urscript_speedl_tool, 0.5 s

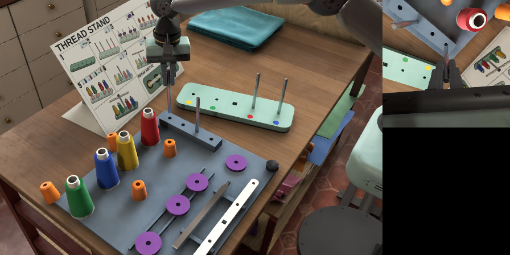R -54 590 821, 0 100 0, -99 0 -15, 9. Base. Camera 762, 1 68 73, 100 -1 0

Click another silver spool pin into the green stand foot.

speedl(in_tool([-0.098, -0.076, -0.010, 0.00, 0.00, 0.00]), a=5)
rq_move(255)
set_base([0.000, 0.000, 0.000])
